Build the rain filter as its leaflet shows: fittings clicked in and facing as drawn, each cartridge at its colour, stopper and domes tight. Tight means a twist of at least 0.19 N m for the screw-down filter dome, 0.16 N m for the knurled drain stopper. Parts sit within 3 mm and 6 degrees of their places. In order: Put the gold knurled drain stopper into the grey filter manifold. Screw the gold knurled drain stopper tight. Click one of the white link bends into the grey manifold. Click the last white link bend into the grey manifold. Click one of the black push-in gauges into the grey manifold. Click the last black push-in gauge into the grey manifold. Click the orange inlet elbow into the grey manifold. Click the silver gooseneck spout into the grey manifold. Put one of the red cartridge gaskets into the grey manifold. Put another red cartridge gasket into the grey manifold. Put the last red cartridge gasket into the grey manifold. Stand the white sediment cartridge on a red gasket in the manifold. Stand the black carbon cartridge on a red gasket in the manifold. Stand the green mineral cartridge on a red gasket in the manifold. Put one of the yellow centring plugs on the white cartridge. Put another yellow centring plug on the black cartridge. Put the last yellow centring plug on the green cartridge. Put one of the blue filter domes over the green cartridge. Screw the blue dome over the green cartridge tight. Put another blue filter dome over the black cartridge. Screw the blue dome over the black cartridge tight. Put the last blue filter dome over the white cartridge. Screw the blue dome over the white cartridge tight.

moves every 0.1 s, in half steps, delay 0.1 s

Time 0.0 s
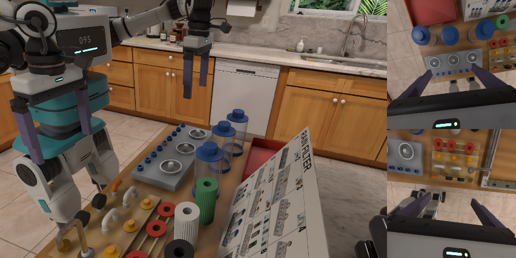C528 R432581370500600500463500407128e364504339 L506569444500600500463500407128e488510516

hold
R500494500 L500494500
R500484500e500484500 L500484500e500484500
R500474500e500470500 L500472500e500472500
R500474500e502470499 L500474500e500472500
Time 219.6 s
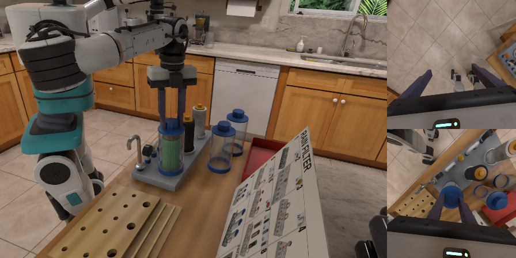C528 R489587414500600501596500527042e444529354 L458564573500600500554500416128e390509603

R500502500497610503500
R500502500498608504500
R500502500500608503500
R500502500500610503500
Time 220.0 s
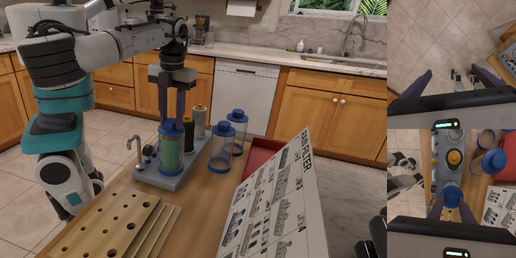C528 R489587414500600500585500448042e444528354 L458564574500600500554500416128e390509603

R500502500500610503500
R500502500500608503500
R500502500500608503500
R500502500501610502500
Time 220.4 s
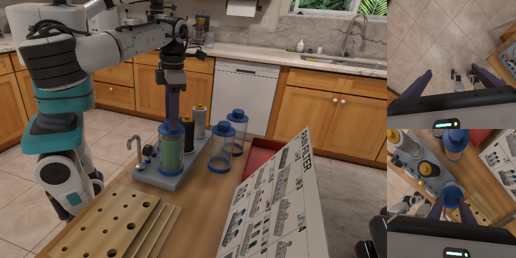C528 R489587414500600500520500402042e444528355 L458564574500600500554500416128e390509603

R500502500500610500500
R500502500500608500500e500494503
R500502500498608501500
R500502500498610501500
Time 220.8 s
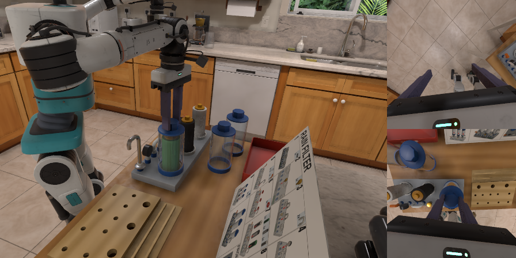C528 R489587414500600500441500419042e444528355 L458564574500600500554500416128e390509603

R500502500498610501500
R500502500498608501500
R500502500498608501500
R500502500498602501500
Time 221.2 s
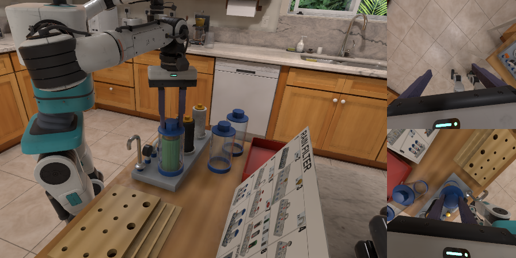C528 R489587414500600500401500488042e444528354 L458564573500600500554500416128e390509603

R500502500498564501500
R500502500498522501500
hold
hold
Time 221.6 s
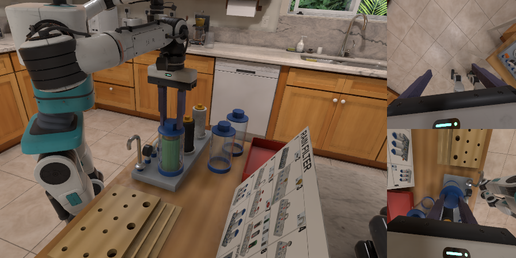C528 R489587414500600500407500537042e444529354 L458564573500600500554500416128e390509603

R500502500498500501516
hold
hold
hold
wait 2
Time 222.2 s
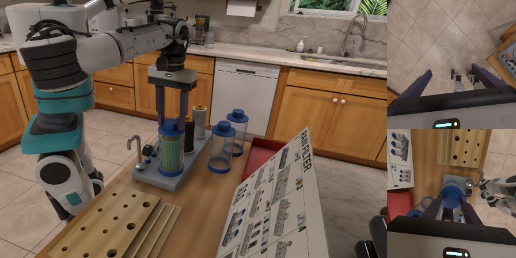C528 R489588414500600500407500537058e445528355 L458564574500600500554500416128e390509603

hold
hold
R500498500500458500500e497494500
R500498500501416502500
R500500500503400500500
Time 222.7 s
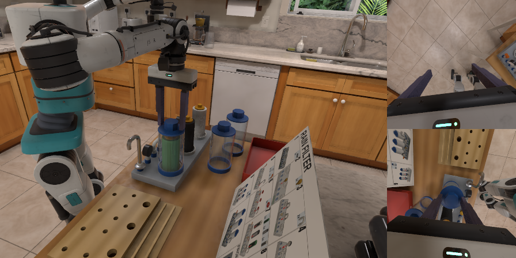C528 R489587414499600500403499525058e445528355 L458564574500600500554500416128e390509603

R500502500500400500500
R500500500500400500500
R500498500500400500500
R500500500501402502500
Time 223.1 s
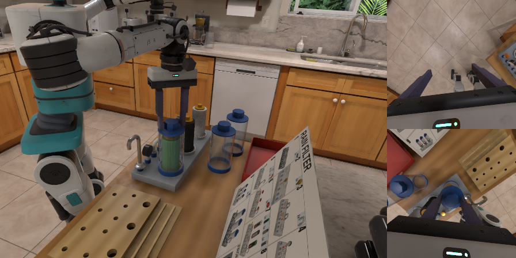C528 R489587414499600500412499452058e445528355 L458564573500600500554500416128e390509603

R500500500501402502500e501496502
R500500500502400499500
R500500500502400499500
R500500500500400500500
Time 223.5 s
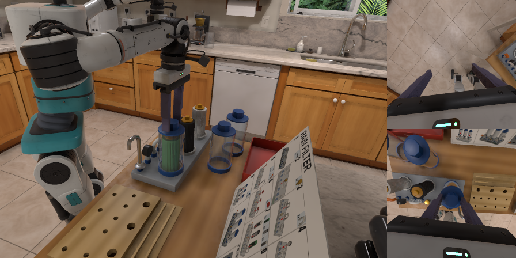C528 R489587414499600500469500405058e445528355 L458564573500600500554500416128e390509603

R500500500500400500500
R500500500500400500500e497494500
R500500500500400500500
R500498500500402500500
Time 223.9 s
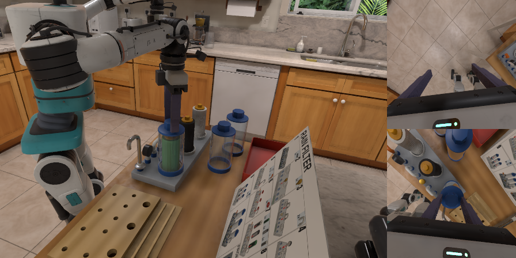C528 R489587414499600500543500410058e445528355 L458564574500600500554500416128e390509603

R500500500500408500500
R500500500500442500500
R500500500500480500500
hold
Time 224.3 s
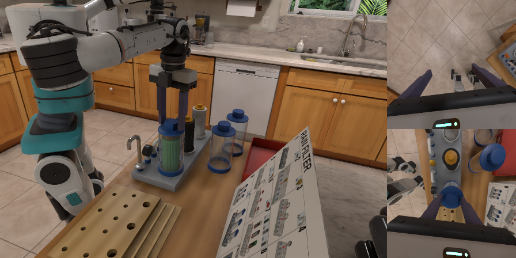C528 R489587414499600500587501451058e445528355 L458564574500600500554500416128e390509603

hold
R500500500500500500460
R500500500500500500460
R500500500500500500460
hold
R500500500500500500460
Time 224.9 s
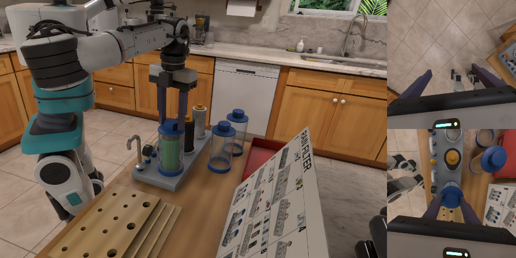C528 R489587414499600500588501453043e445528355 L458564573500600500554500416128e390509603

R500500500500500500490
R500500500500500500490
R500500500500500500490
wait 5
R500500500500542500500
R500500500500584500500
R500500500500598500500
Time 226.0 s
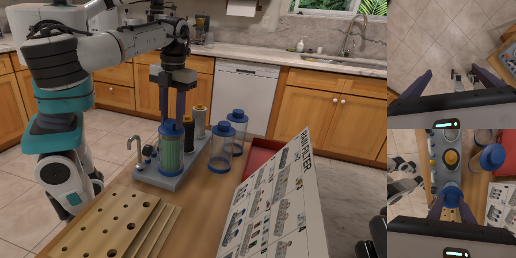C528 R489587414499600500582501442043e445528355 L458564573500600500554500416128e390509603

R500500500500598500500
R500500500500600500500e498496501
R500500500498598501500
R500500500498586501500
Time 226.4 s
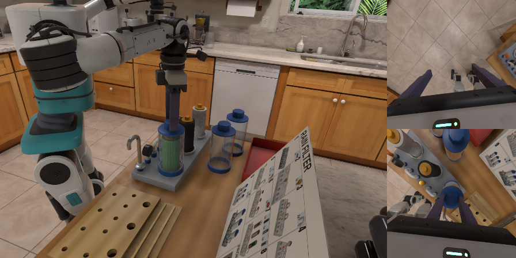C528 R489587414499600500520501402043e444528354 L458564573500600500554500416128e390509603

R500500500498576501500
R500500500498570501500
R500500500498568501500
R498500501498568501500
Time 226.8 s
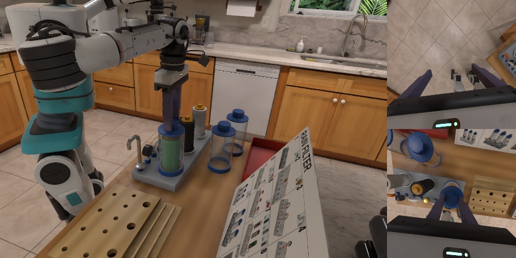C528 R489587414500600501461501408043e444529354 L458564573500600500554500416128e390509603

R498500501498566501500
R498500501498542501500
hold
hold
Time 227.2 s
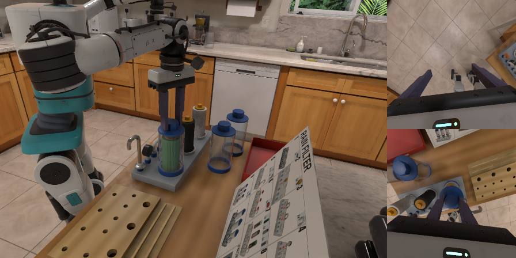C528 R489587414500600501427501432043e444529354 L458564573500600500554500416128e390509603

R500500500498504501515
hold
hold
hold
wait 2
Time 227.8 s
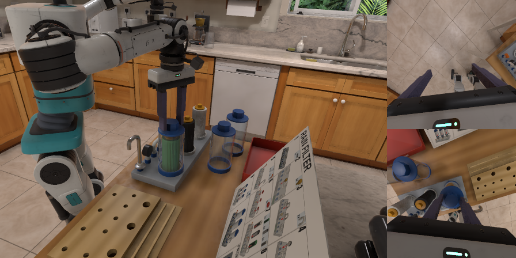C528 R489587414500600501426500432058e444529354 L458564573500600500554500416128e390509603

hold
hold
R500474500500496500504e501484504
R503446500500490500500e505478506
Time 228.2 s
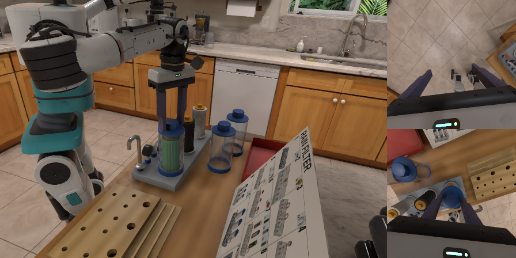C528 R489587414499600500426499433062e445529355 L458564573500600500554500416128e390509603

R513422499500482500500
R526416496498472501500
R545426500500466500500
R561444506500464500500
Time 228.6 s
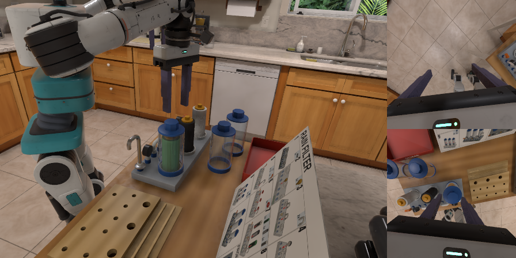C528 R494570414500600500438500421062e447523357 L458564573500600500554500416128e390509603

R574466515500464500500
R585484524500464500500e545454551
R590502533499464498500
R589518542500466497500
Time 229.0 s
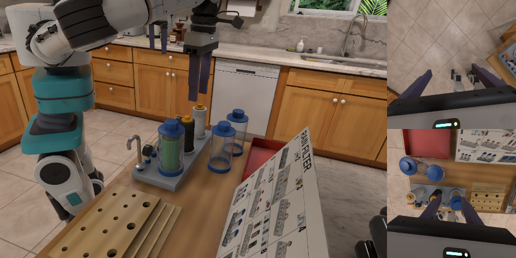C528 R513564419499600500465499406062e459511370 L458564573501600500554500416128e390509603

R583538547500466497500
R575554546500466497500
R559572541500468497500
R544582533500470497500e529520536
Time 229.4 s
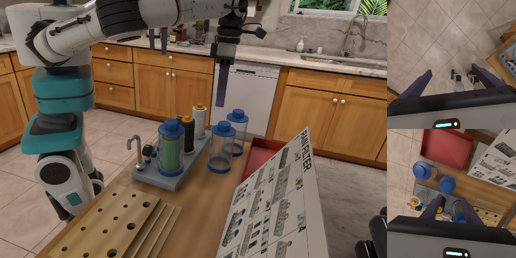C528 R527572427499600500487500401062e467511380 L458564574500600500554500416128e390509603

R524574519502478496500
R509558508502486499500
R503534500502492499500
hold
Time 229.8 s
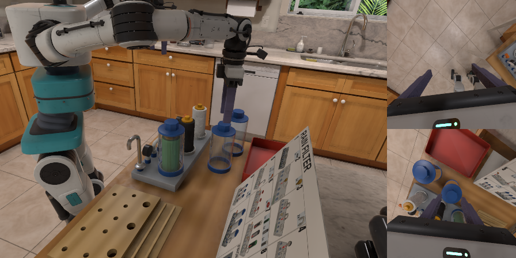C528 R532587431499600500502500400062e472515386 L458564573500600500554500416128e390509603

hold
hold
R500518500
R499534498
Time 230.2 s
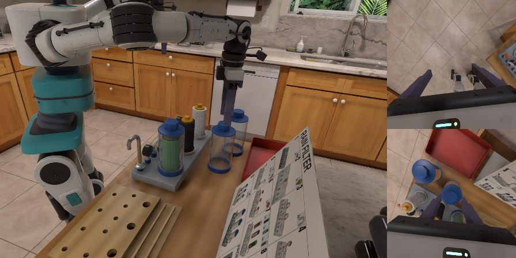C528 R532587431500600501503501400062e472516385 L458564574500600500554500416128e390509603

R499538498
R500532500
R500520500
hold
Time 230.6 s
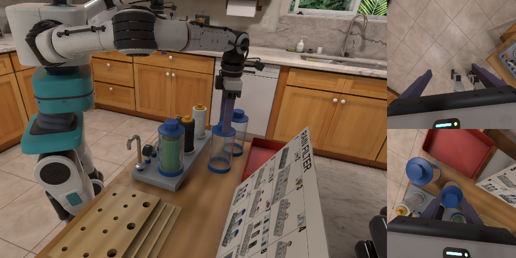C528 R532595431500600501502501400062e473519385 L458564573500600500554500416128e390509603

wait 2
R498500501500500500460
R498500501500500500460
R500500500500500500460
hold
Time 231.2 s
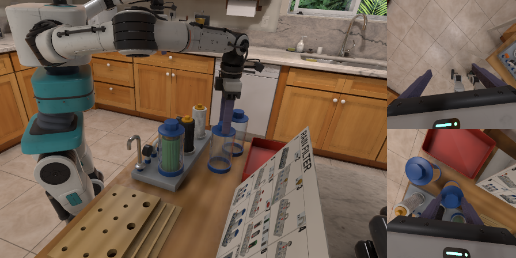C528 R532595431500600501503501400062e473519385 L458564574500600500554500416128e390509603

R500500500500500500460
R500500500500500500490
R500500500500500500490
R500500500500500500490
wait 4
R499476498500492500500
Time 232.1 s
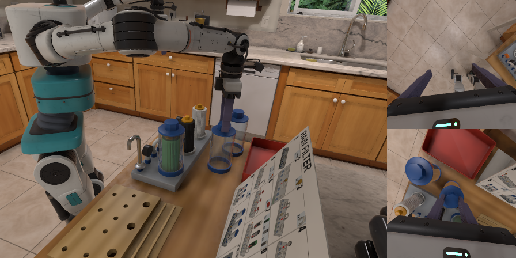C528 R532595431500600501503501400042e473519385 L458564574500600500554500416128e390509603

R497450497500484500500e493478498
R492428494500476500500e486468493
R484418488500468500500
R476416484500464500500
